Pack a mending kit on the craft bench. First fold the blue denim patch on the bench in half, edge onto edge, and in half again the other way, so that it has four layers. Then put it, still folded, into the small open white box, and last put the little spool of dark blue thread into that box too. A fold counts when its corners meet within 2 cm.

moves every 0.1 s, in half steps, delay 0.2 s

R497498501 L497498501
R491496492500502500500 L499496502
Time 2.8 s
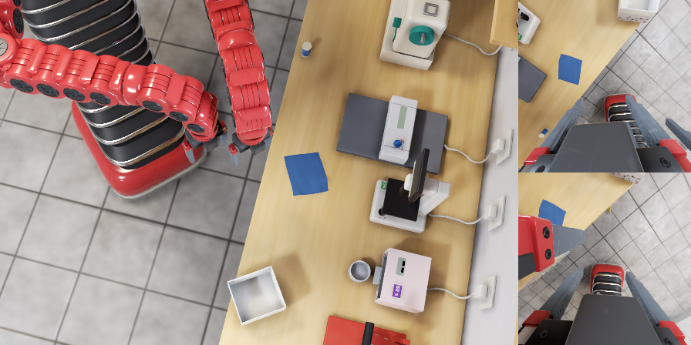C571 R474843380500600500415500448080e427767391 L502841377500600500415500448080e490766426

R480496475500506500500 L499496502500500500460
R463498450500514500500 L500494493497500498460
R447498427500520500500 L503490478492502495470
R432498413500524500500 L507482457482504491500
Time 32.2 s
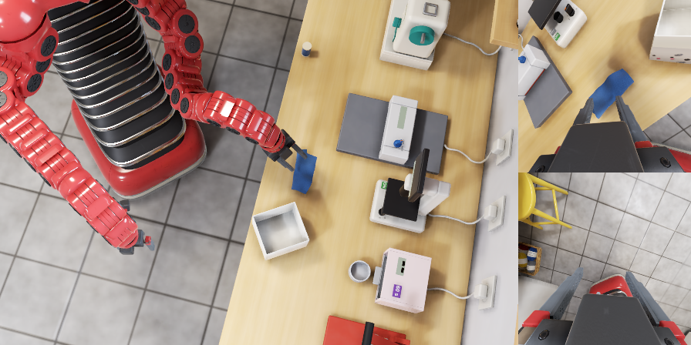C571 R421907331500600500400500500080e386830365 L538899393547588492430532436042e468861421

L514490497479454536500e612444549
L508494498481460533500e599456545
L506492499483470527500
L501494498488482518500e550480525
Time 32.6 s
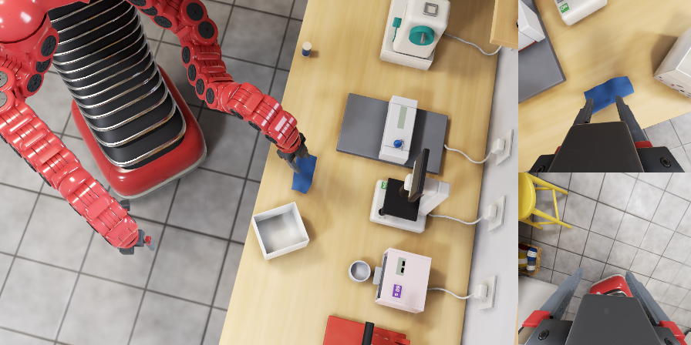C571 R421907331500600500400500500080e386830365 L541897392530595493449510414042e486851426

R499498502 L499494497492492509500
hold
hold
L497498501
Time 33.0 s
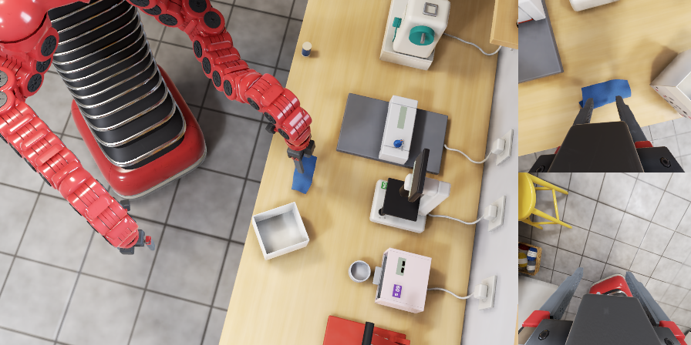C571 R422907331500600500400500500080e386830365 L542897392520597490462498407042e496846431

L499498502500500500492
L499500504499494502500e511496505
L502502508498484503500e515494510
L505504515498470506500e522488514
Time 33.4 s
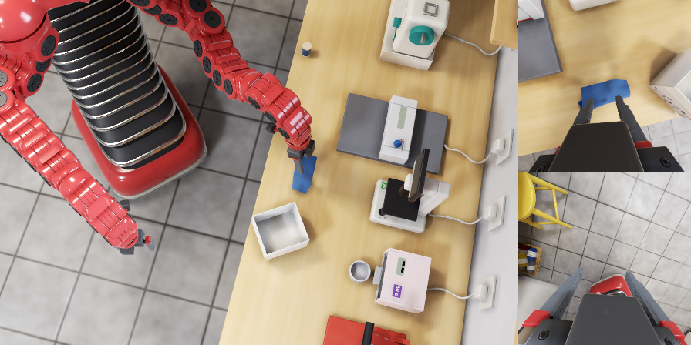C571 R421907331500600500400500500080e386830365 L542897391519597489462497407035e496846431

L509506520500458507500e528482516
L511508524499448509500e534480517
L511508526498442511500e537482517
L509512530498438513500e534484517
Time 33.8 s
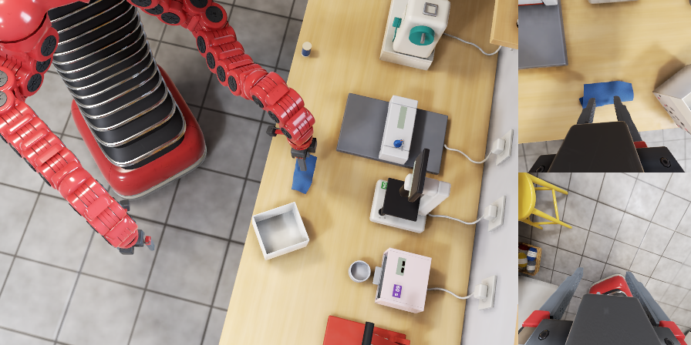C571 R421907331500600500400500500080e386830365 L543898393518598492480496402034e498845433

L512510529497438512500e538484518
L513508528497438512500e537480520
L512510529497438512500e539480521
L513510528500436512500e541474514
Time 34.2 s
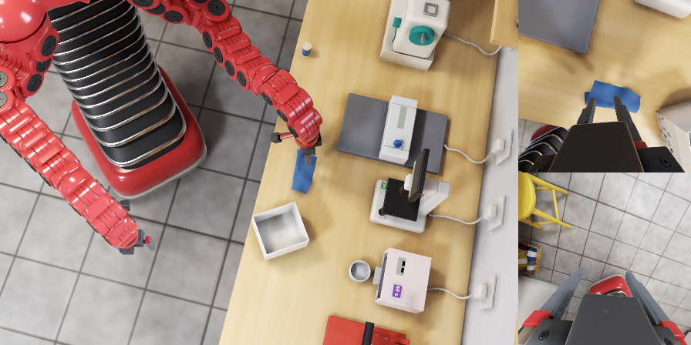C571 R421907331500600500400500500080e386830365 L545900398513599497518495402034e504842437

L513508528500438512500e538470515
L513508528500440512500e538466515
L510508528498442511500e536464521
L509506523497450508500e530458520
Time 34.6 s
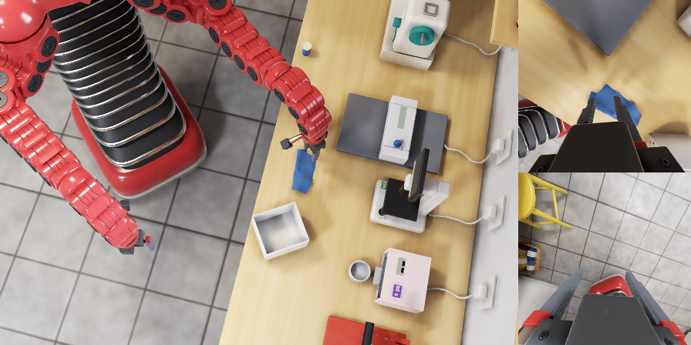C571 R421907331500600500400500500080e386831365 L548903403506600500554497416034e511838440

L507504519497460508500
L504498512498476503500
L501500506499488502500
Le504476498
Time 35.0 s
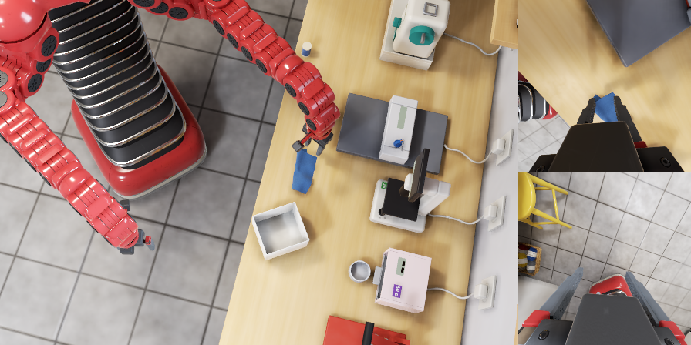C571 R421907331500600500400500500080e386831365 L549904406501600500574499433034e516831444

hold
L496496502
hold
L497496501
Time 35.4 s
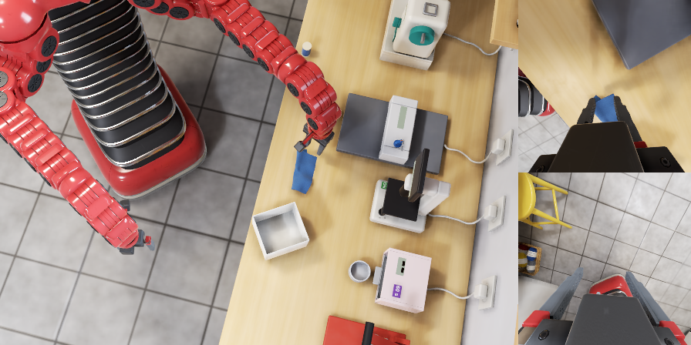C571 R421907331500600500400500500080e386831365 L550905407500600500578500437034e517828444

L499506502
L499518502
L497532501499500502500
L497538501
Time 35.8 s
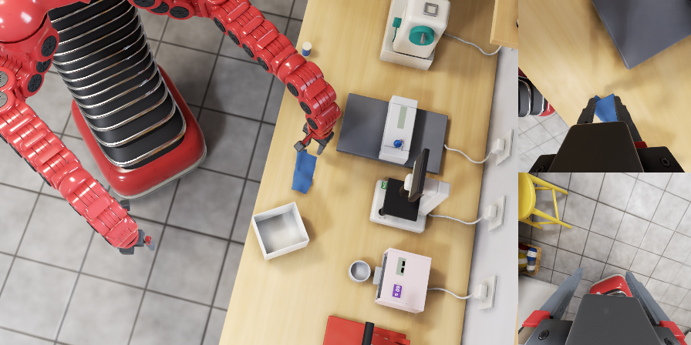C571 R421907331500600500400500500080e386831365 L550905407500600500578500437034e517828444

L496538502
L498532503
L498522503
L499510502
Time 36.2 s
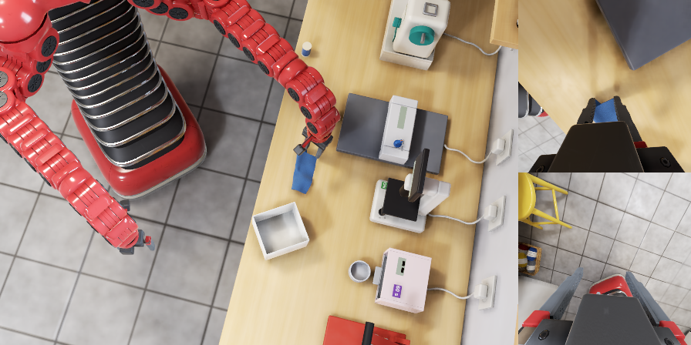C571 R421907331500600500400500500080e386831365 L550912407499600500578500437034e517832443

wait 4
L499500502
hold
L499502502500500500496
L499502502500500500494
hold
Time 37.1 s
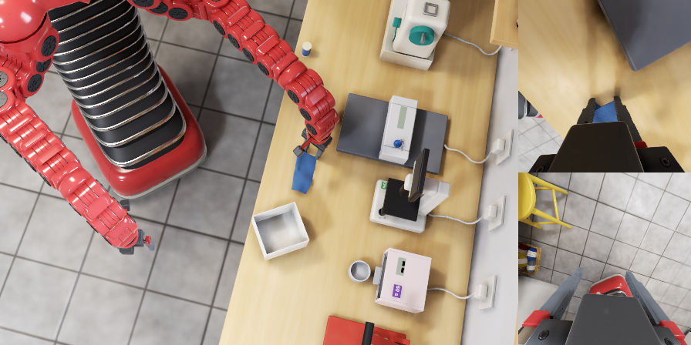C571 R421907331500600500400500500080e386831365 L550914407500600500578500437034e517833443

hold
hold
L497502501500500500496
hold
hold
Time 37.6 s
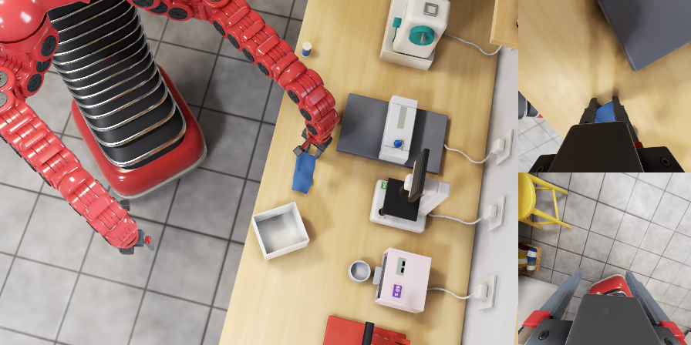C571 R421907331500600500400500500080e386831365 L550914407500600500578500437028e517833443

L498502503500500500497
L498502503500500500496
L498502503500500500496
L499502502500500500495
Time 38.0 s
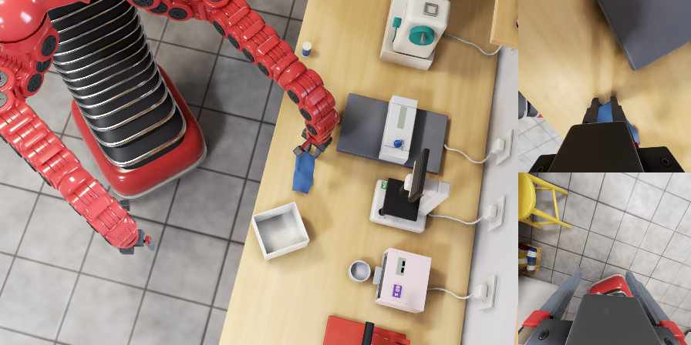C571 R421907331500600500400500500080e386831365 L550914407499600500578500437021e517833443

L499502502500500500491
hold
L498502503500500500510
hold
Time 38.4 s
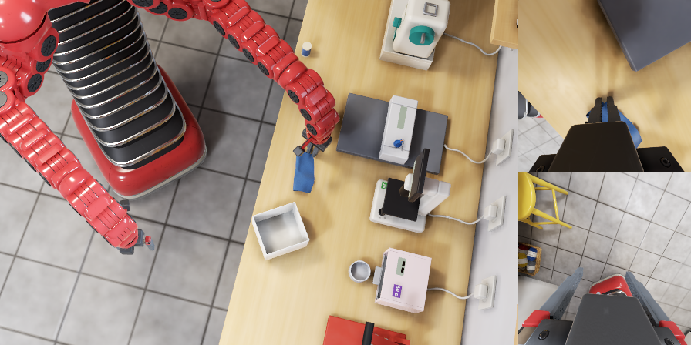C571 R421907331500600500400500500080e386831365 L550914407499600500578500437009e518833443

hold
hold
L497502501500500500496
L497502501501500498494
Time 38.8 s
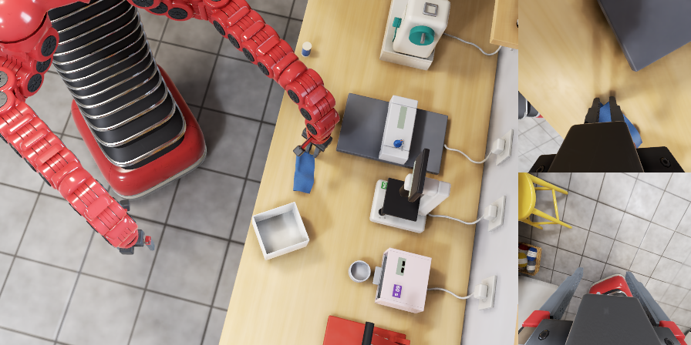C571 R421907331500600500400500500080e386831365 L550914407499600499578500437017e518833443

L497502501501500498494
hold
hold
L499504502500500500497
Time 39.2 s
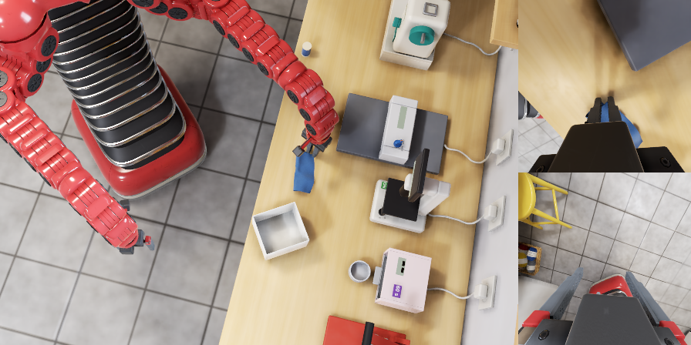C571 R421907331500600500400500500080e386831365 L550914407500600500578500437011e517833443

hold
L499502502
hold
L499502502500500500497
hold
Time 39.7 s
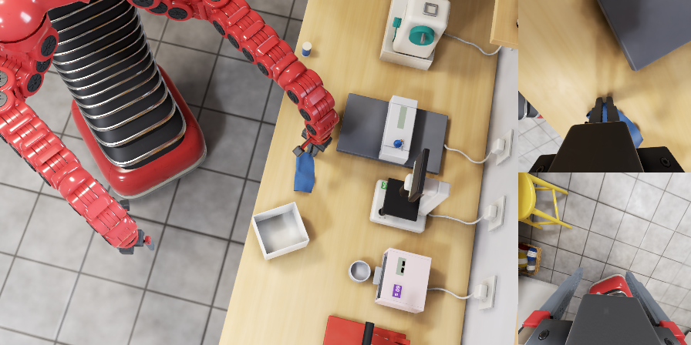C571 R421907331500600500400500500080e386831365 L550914407500600500577500437007e517833443

L496502502500500500506
hold
hold
hold
hold
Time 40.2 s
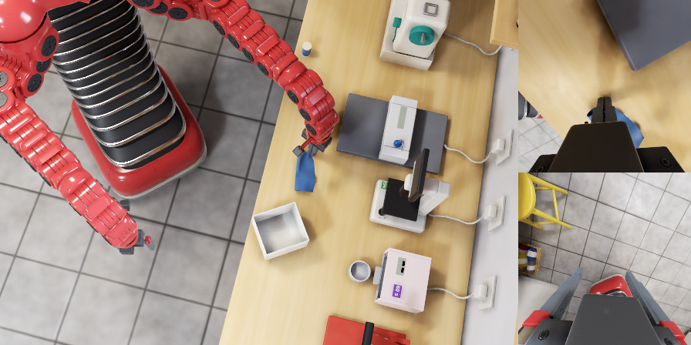C571 R421907331500600500400500500080e386831365 L550914407500600500577500437004e517833443

hold
L498496503
L498486503
L499472502
L497460501500502500538
L495456497498510499500
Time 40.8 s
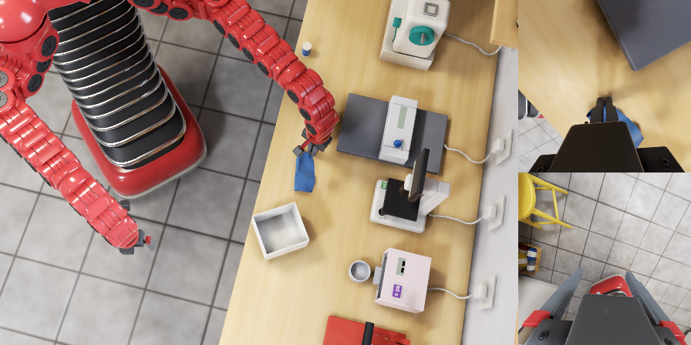C571 R421907331500600500400500500080e386831365 L550913407500600500577500437004e517833443

L493460493499522497500
L491460485501538496500
L488460478502552494500
L485464469500562493500
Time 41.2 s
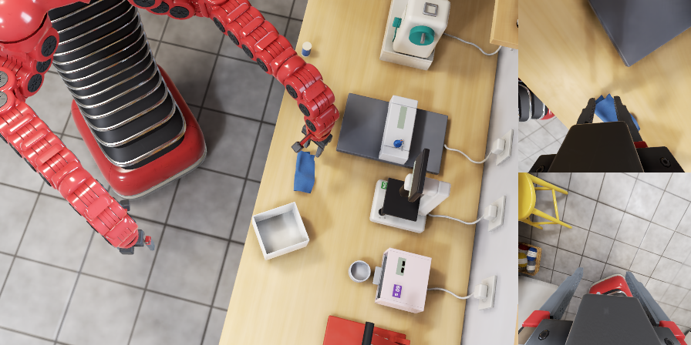C571 R421907331500600500400500500080e386831365 L549906406501600499572499431041e517829444

L482472465501566491500
L482478462499566490500
L482480465499566490500
L484480466500564493500
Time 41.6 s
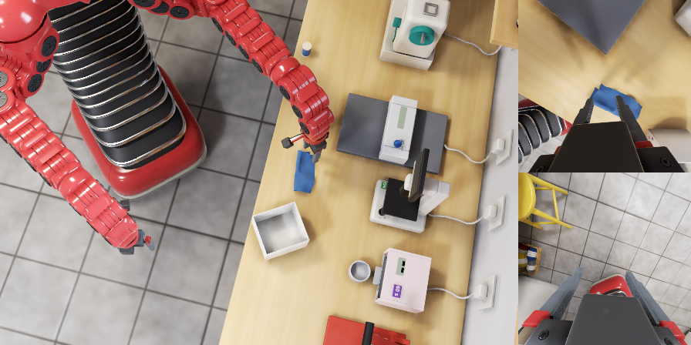C571 R421907331500600500400500500080e386831365 L547901400506600499542497409042e514826441

L485482469500562493500
L486484474500550493500
L489488481499536494500
L494492491499520497500
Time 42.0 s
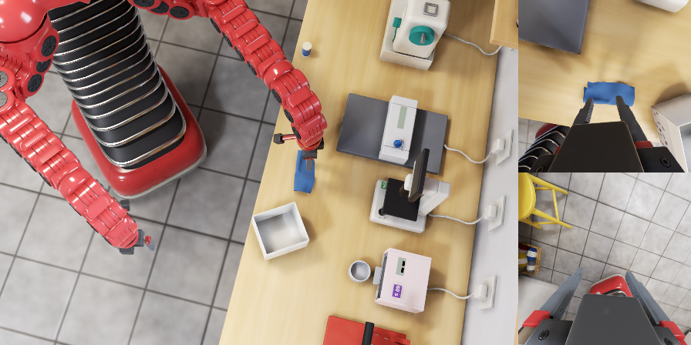C571 R421907331500600500400500500080e386831365 L545898395509600496509495401042e511825438

Le498520489
Le498522492
Le498522492
Le498522492
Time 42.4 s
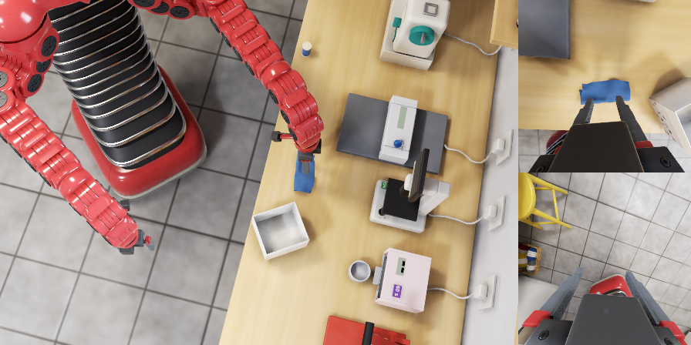C571 R421907331500600500400500500080e386831365 L543897392511599494492495400042e509825438

Le498522492
Le498522492
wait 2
L500500507500490500476
L503504514501480503500
L507510522501464506500
L509514527500452507500
L511518531500442507500
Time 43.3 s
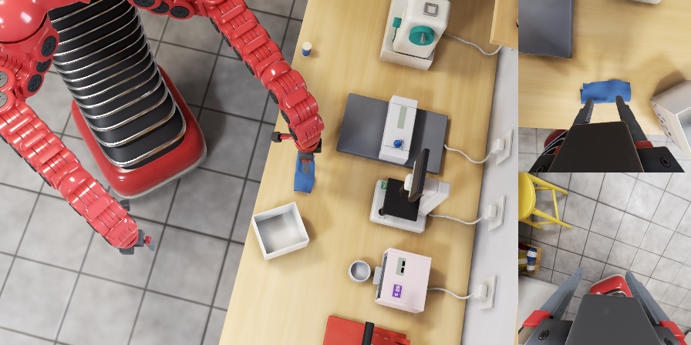C571 R421907331500600500400500500080e386831365 L544897393510599495497495400038e510825438

L512520534500438507500
L512520536500438507500e517530506
L512520536500438507500
L512520536500438507500
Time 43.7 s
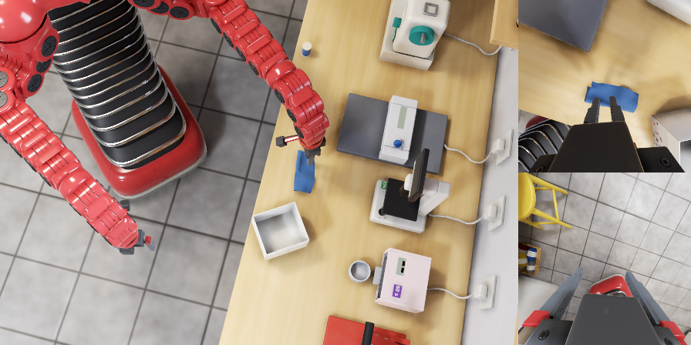C571 R421907331500600500400500500080e386831365 L546901397507600498529496404018e512826439

Re504498498 L513520535500438507500e520514510
L511518531500442507500
L510520528501450506500
L507526519499466504500e512500500
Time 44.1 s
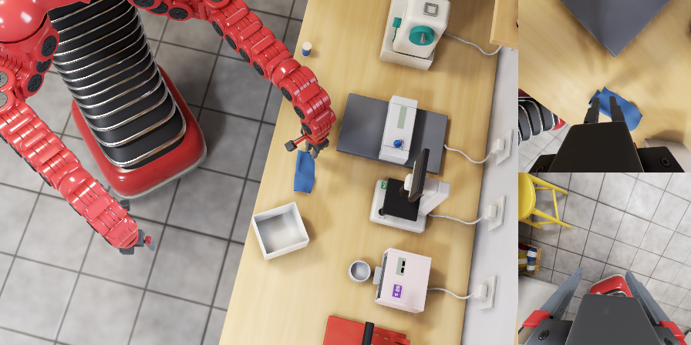C571 R421907331500600500400500500080e386830365 L548905403503600500562498422018e515831442

L502536511
L498538506500494500500
L497530501
L497518501
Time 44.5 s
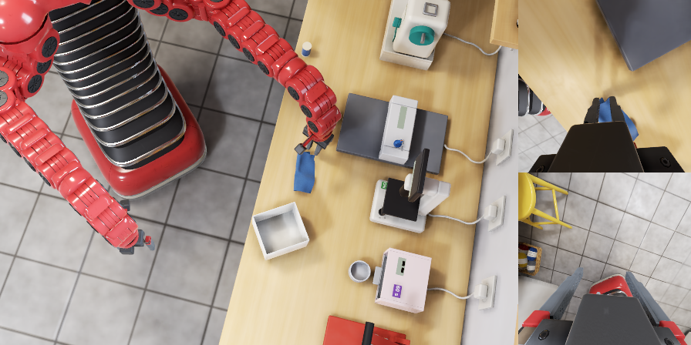C571 R421907331500600500400500500080e386830365 L550910407499600501579501439018e518832443

hold
hold
hold
hold
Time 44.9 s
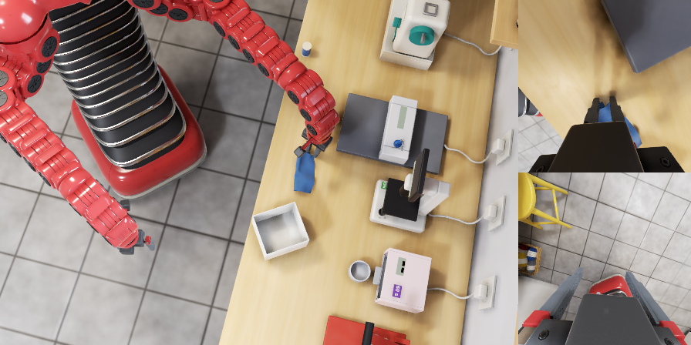C571 R421907331500600500400500500080e386830365 L550914407500600501580501439018e517834443

L499500502
hold
L499502502500500500495
hold
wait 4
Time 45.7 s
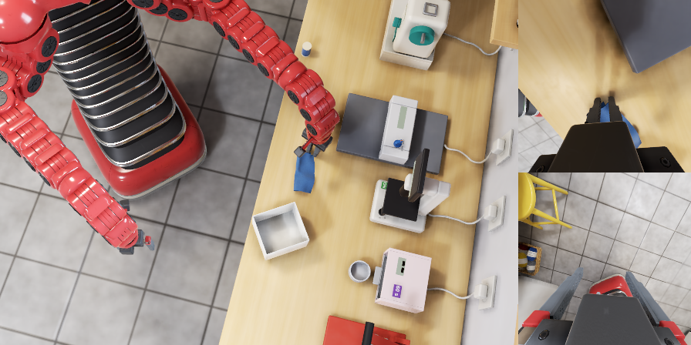C571 R421907331500600500400500500080e386830365 L550914407500600500580500439013e517834443

L498502503500500500497
hold
hold
hold
L498502503500500500497
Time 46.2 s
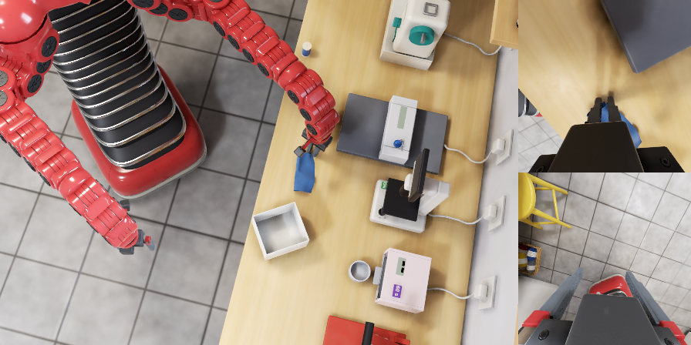C571 R421907331500600500400500500080e386830365 L550914407500600500580500439011e517834443

hold
L499502502500500500503
hold
L499502502500500500497
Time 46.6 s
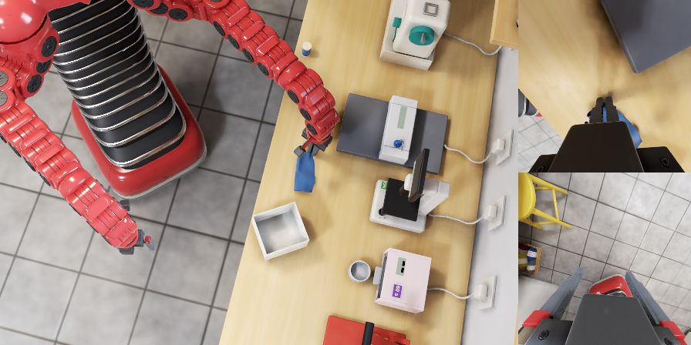C571 R421907331500600500400500500080e386830365 L550914407500600500580500439005e517834443

L498502503500500500497
hold
L496502502500500500506
hold
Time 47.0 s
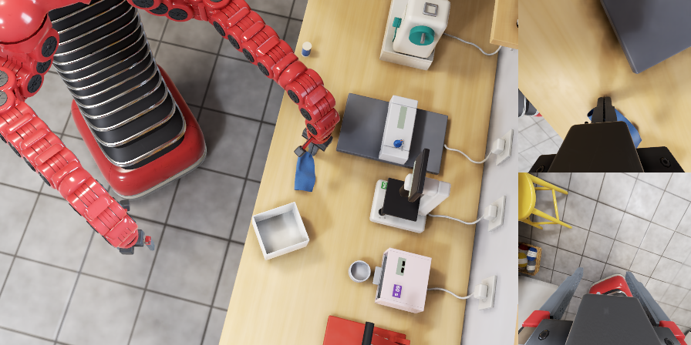C571 R421907331500600500400500500080e386830365 L550914407500600500580500439001e518834443

hold
hold
L497494501
L497486501
L499472502
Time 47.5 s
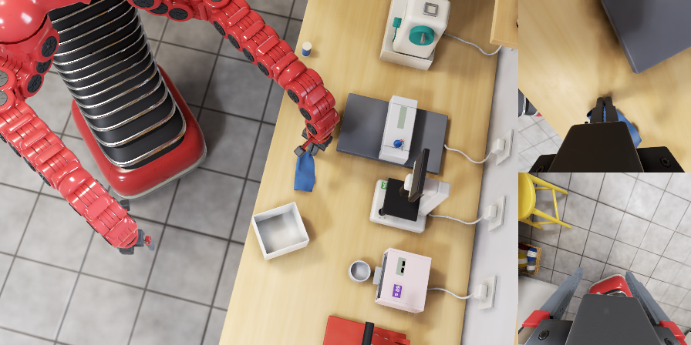C571 R421907331500600500400500500080e386830365 L550914407500600500580500440004e517834444

L499460502500502500538
L497460498501508498500
L494464494501518498500
L492466487501534496500
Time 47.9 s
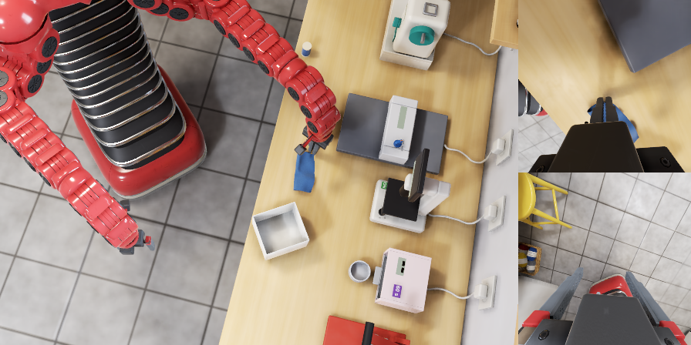C571 R421907331500600500400500500080e386830365 L550911407500600500580500439004e517832444

L490464479499546494500
L489470474500554493500
L486478470500556493500
L484484466500558493500
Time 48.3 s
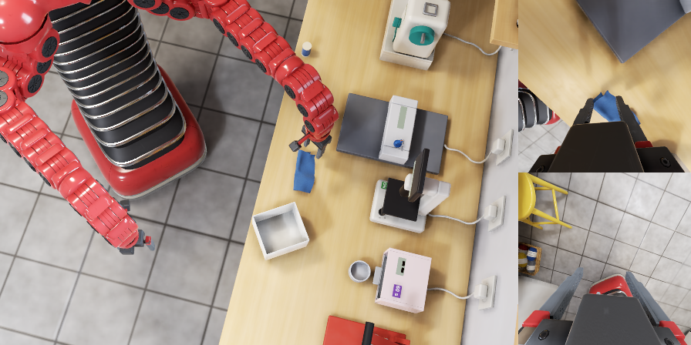C571 R421907331500600500400500500080e386830365 L549905405502600500568499427042e516829443

L485486464500560493500
L485486464500560493500
L486486467500560493500
L485486469500558493500
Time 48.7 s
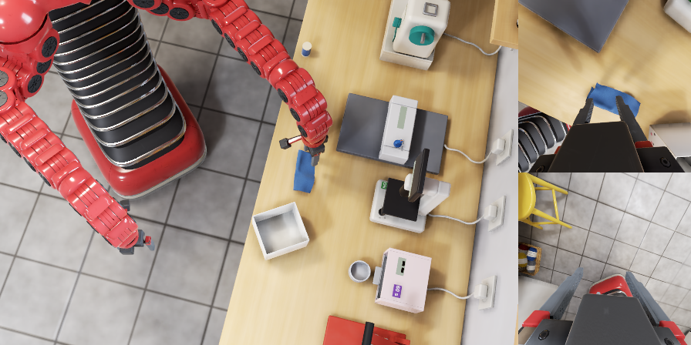C571 R421907331500600500400500500080e386830365 L547902399506600499539496408042e513827440

L485488471500552493500
L489490476500542493500
L492492483501530496500
L495494492499518497500
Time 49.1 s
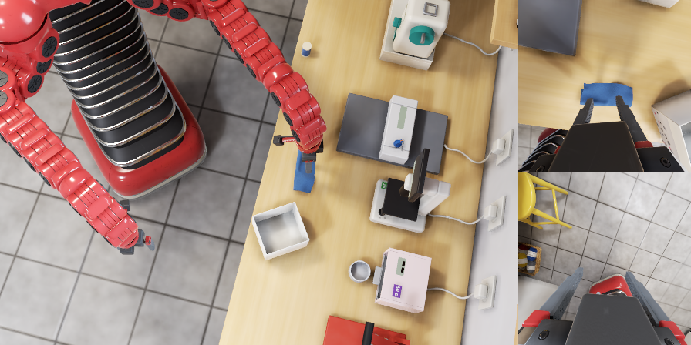C571 R421907331500600500400500500080e386830365 L545899392510599496500496400042e510826437

Re502500497 Le499522494
hold
hold
hold
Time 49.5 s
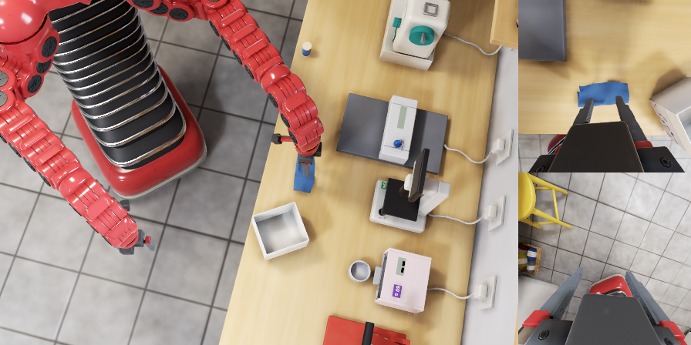C571 R421907331500600500400500500080e386830365 L544899391511599494489496401042e509826436

L499518504505502508500
L497540508507504514500
L496558509510504518500
L496558507507504514500
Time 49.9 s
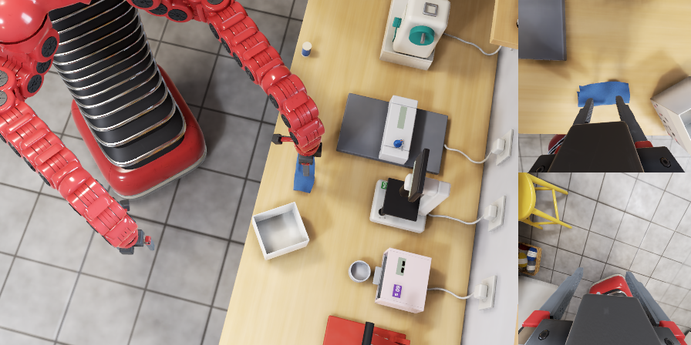C571 R421907331500600500400500500080e386830365 L544901391509600496489497401042e509829436

L496554507
L497546505
L498528503
L496512502500500500500
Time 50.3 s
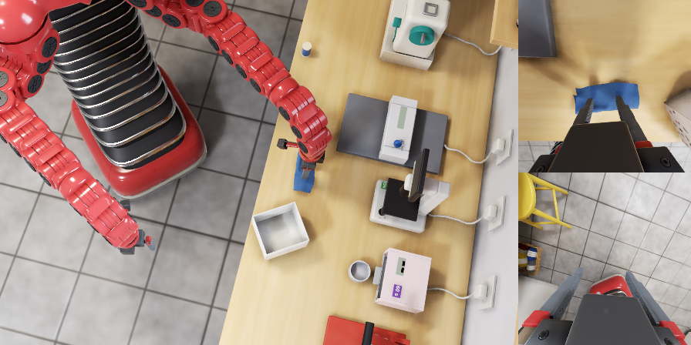C571 R422907331500600500400500500080e386830365 L544911392500600500487500401042e512832430

R499498502
hold
L499500502
R499498502
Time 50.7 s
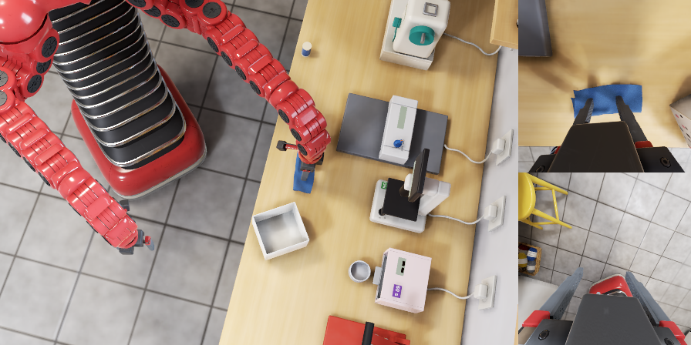C571 R421907331500600500400500501080e386830365 L544914392500600500487500401042e512835430

hold
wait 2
L496502502
hold
L493502503
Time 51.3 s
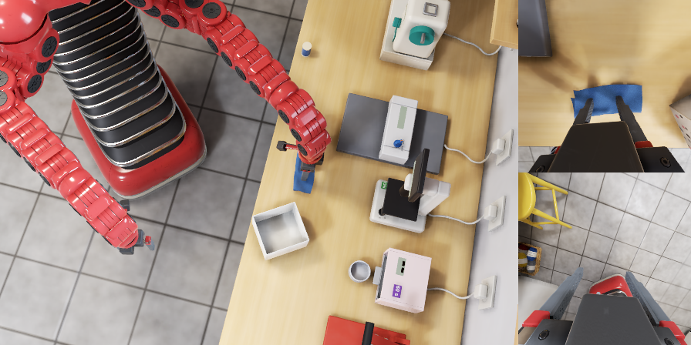C571 R421907331500600500400500500080e386830365 L544914392500600500487500401042e512835430

L491502503
L486502503
L485502505
L485502505
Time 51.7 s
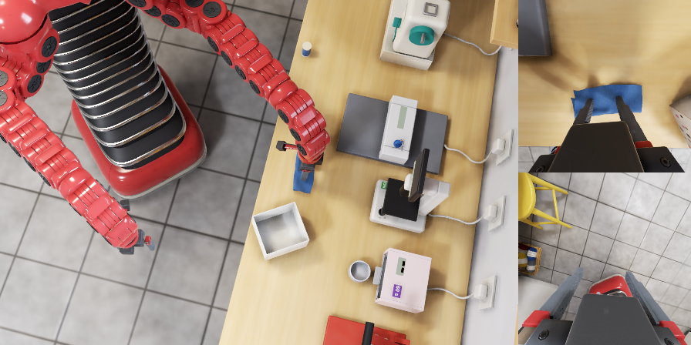C571 R421907331500600500400500500080e386830365 L543914392501600500487500401042e512835430

hold
L491502503
hold
hold
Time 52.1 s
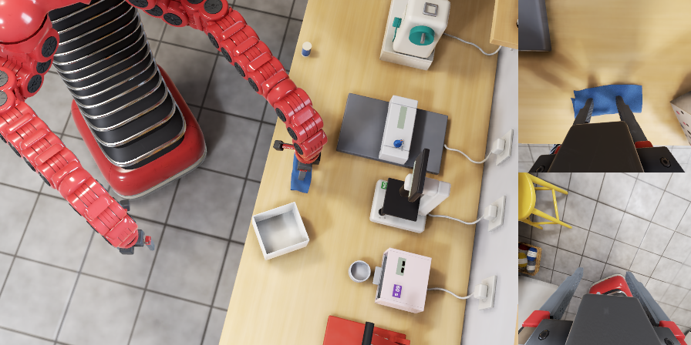C571 R421907331500600500400500500080e386830365 L541914392501600500487500401042e511834431

hold
L496504502500500500493
hold
hold
hold
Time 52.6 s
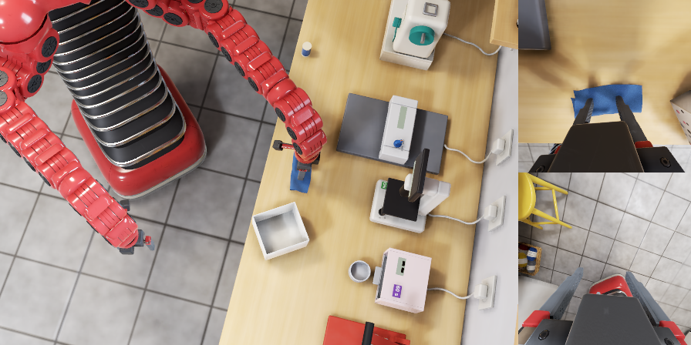C571 R421907331500600500400500500080e386830365 L541914392501600500487500401042e511834431

L496504502501500503497
hold
hold
hold
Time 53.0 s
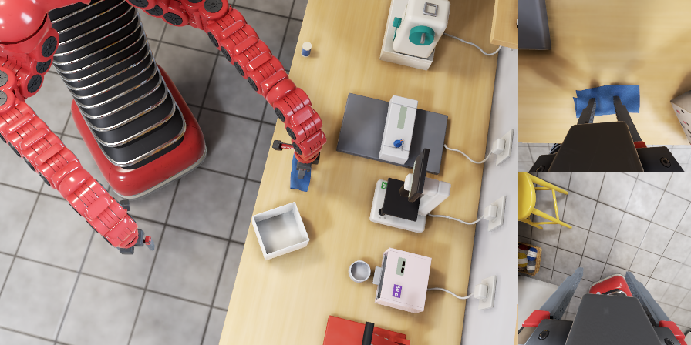C571 R421907331500600500400500500080e386830365 L541914392501600500487500401033e511834431

L498506503500500500494
hold
L498504503
hold
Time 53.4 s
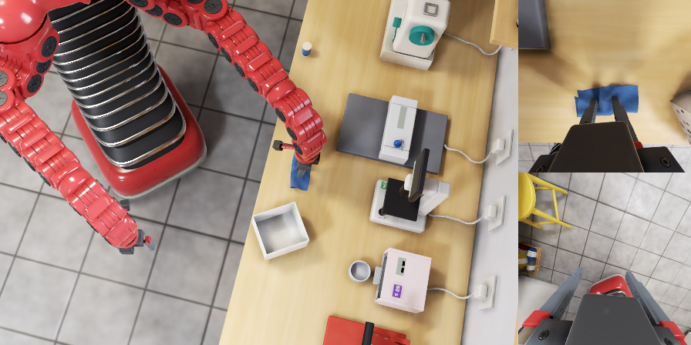C571 R421907331500600500400500500080e386830365 L541914392500600500487500401027e511834431

L498504503500500500497
hold
L498506503
hold
